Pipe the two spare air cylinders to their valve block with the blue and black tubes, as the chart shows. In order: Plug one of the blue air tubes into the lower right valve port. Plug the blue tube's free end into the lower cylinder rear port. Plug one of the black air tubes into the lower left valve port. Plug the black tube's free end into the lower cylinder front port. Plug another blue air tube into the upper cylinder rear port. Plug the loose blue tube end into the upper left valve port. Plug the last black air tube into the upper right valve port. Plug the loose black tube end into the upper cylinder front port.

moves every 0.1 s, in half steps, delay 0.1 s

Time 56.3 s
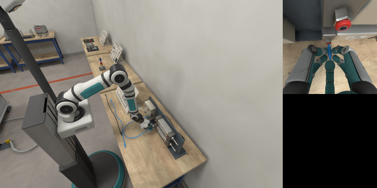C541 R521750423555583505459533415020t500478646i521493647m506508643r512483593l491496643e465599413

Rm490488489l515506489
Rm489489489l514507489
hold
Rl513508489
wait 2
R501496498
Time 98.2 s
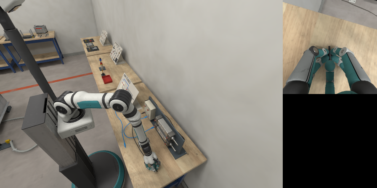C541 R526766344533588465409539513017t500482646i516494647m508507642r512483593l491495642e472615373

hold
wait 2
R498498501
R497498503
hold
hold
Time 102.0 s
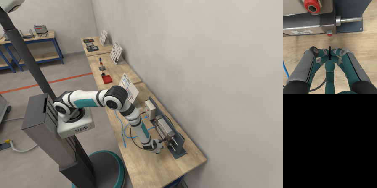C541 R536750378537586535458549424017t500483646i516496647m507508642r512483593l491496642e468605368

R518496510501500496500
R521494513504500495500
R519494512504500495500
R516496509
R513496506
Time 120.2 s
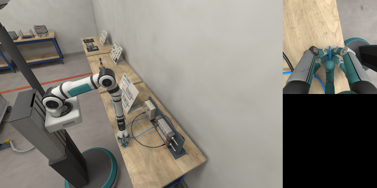C541 R464766393511590458425536556018t500482646i518495647m507509642r512483593l489496643e446609417

R501468498
R502434499
R510410501501494498500
R519404506499488496500
R535404510498478493500
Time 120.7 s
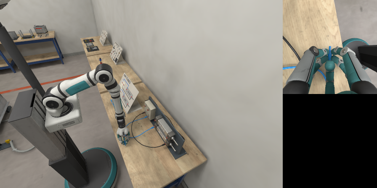C541 R465755393513590458424536555017t500482646i518495647m506509642r512483593l488496643e442598416

R547410516498468491500
R553414520497464489500
R552418522495464488500
R551420524496464486500
R551420524494464486500
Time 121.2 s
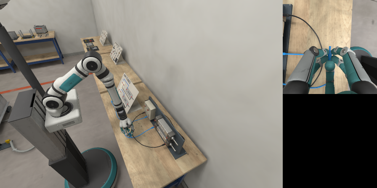C541 R478731398531587462416544531017t500482646i518495647m506509642r512483593l488496643e430579415

R551420524494464486500
R549422525493466488500
R549422525491466487500
R547422524490464485500
R545424524490466485500
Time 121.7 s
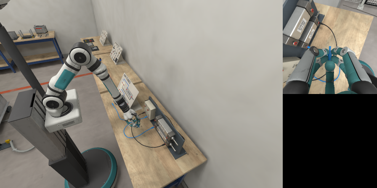C541 R494708406555579472417556497017t500482646i518495647m506509642r512483593l488496643e416565413

R543426523489466486500
R541428523487466488500
R537434522484466489500
R534442520482468490500
R530452517479470492500
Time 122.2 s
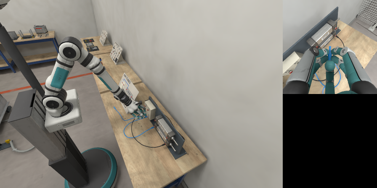C541 R504691413569570481429562468017t500482646i518495647m506509642r512483593l488496643e409560411

R527466514476470495500
R522480511475472501500
R515498506474474505500
R509514505472474508500
R505526504472476510500
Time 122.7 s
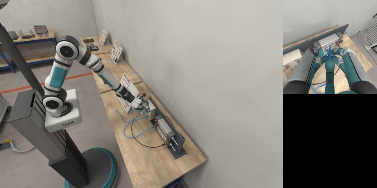C541 R511683417575565486442553438017t500482646i518495647m506509642r512483593l488496644e408559411

R502534501471478512500
R494548498473480515500
R490558497474482517500
R487564496473482521500
R485568495475482522500
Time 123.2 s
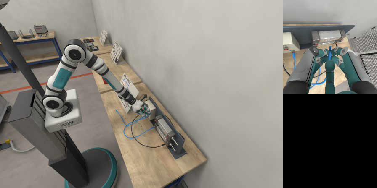C541 R511697417568571482453524415017t500482646i518495647m506509642r512483593l488496644e417567414

R488576498477482520500
R496584501480482519500
R512582508486488512500
R525574514494496507500
R525560514
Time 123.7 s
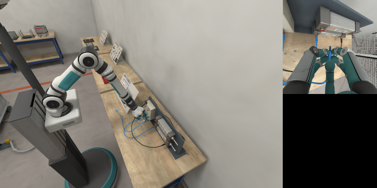C541 R511716418559577478463502407017t500482646i518495647m506509642r512483593l488496644e428577418

R520544510
R510522503
R502506501
hold
hold
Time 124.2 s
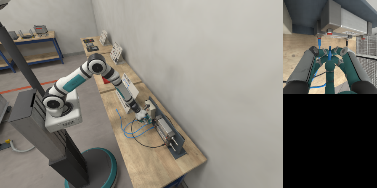C541 R515726420559578477463501407017t500482646i518495647m506509642r512483593l488496644e434587421

R510496503499496502500
R521492508499494504500
R526492512499492504500
R523492513499492504500
R519494508
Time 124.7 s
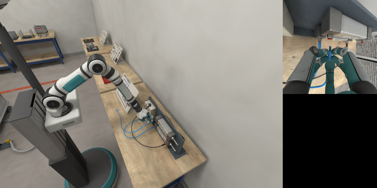C541 R519726423558579479467499405017t500482646i518495647m506509642r512483593l488496644e435587421

R513496506
R511498505
R509500505
hold
R504496499500500500500
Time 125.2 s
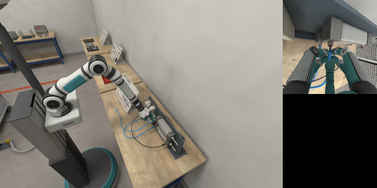C541 R523725424557579480468498405017t500482646i518495647m505510642r512483593l487497644e435589421

R502496499
hold
hold
R495498496
R486498492
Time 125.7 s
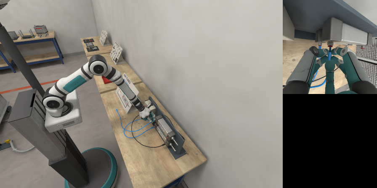C541 R523725424557580480468498405017t500482646i518495647m504510642r512483593l486497644e435589421

R477498487
R471496485
R469498485
R472498488
R484498491
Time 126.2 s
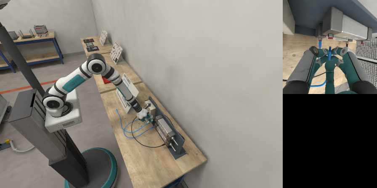C541 R517725421557579480469498405017t500482646i518495647m505509642r512483593l487496644e434586420

hold
hold
hold
R507498504499500502500
R518498510
R524498511499500502500
